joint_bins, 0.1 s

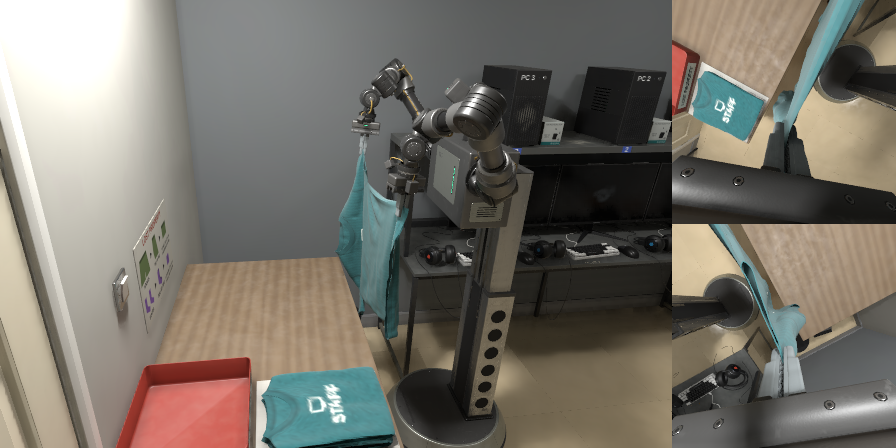R joints 153 38 -117 127 -69 42 -78, 394 -248 594, 9 5 -99, 96 -26 8, 3. L joints 146 37 -116 141 -64 29 -63, 368 243 518, 11 1 -99, -96 -26 -11, 3. Torso joints 919. Base. Camera 759 1501 1025, -14 -91 -39, -99 14 2

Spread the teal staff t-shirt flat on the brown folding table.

124 129 128 132 130 123 130 0 123 128 127 129 129 123 130 0 128 128 128 128
